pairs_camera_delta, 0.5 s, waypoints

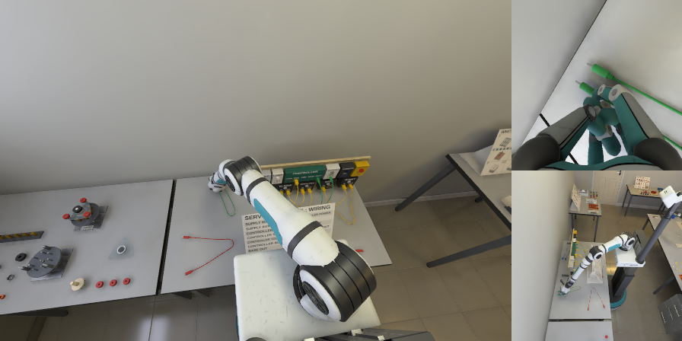R -242 87 1243, -24 17 96, -17 96 -21, 19, tips 0 33 86, 5 -4 143, -6 -10 125, -6 2 143, 18 6 101. Base. Camera 1874, 0 -60 -80

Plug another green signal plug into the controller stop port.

position x=+4 y=-46 z=-95 rotation rx=-1.7 ry=+2.0 rz=+0.0 grip=+9 thumb thumb_x=+0 thumb_y=-5 thumb_z=+14 index index_x=-17 index_y=+10 index_z=-15 middle middle_x=-9 middle_y=-9 middle_z=-18 ring ring_x=+16 ring_y=-12 ring_z=-15 little little_x=+2 little_y=+1 little_z=-10 | base forward=+0 left=+0 turn_left=+0.0
